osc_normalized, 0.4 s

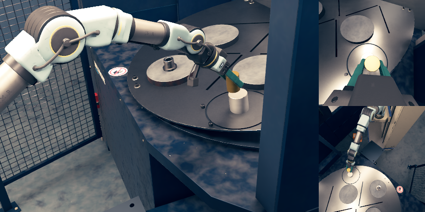R 897 -551 193, 57 -35 -74, -49 -87 3, 39. Camera -121 -822 765, 75 39 -53, 42 -90 -7

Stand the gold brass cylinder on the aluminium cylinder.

[0.175, -0.018, -0.085, -0.006, -0.012, 0.012, 0.27]
